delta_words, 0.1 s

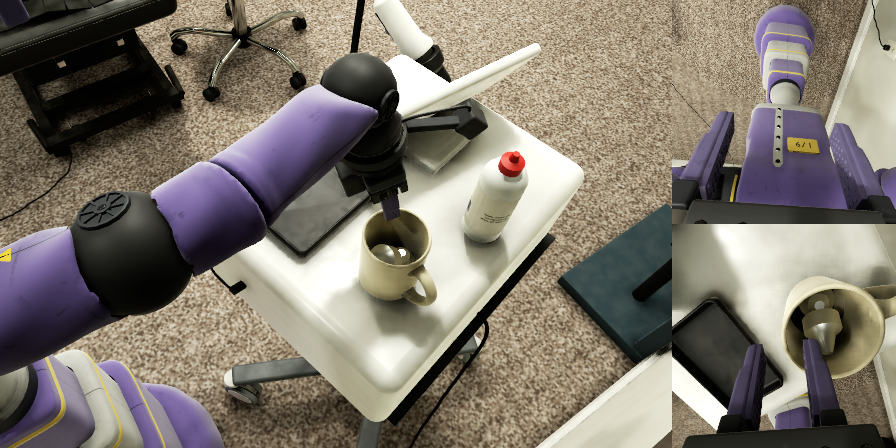R 71 504 348, 23 97 7, 32 0 -95, 26. L -256 269 384, 0 100 0, 55 0 -83, 68. Camera 1646, 3 85 53, 100 -3 0

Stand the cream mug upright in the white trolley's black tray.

R down 1 tipaway 0 L near 1 tipaway 0
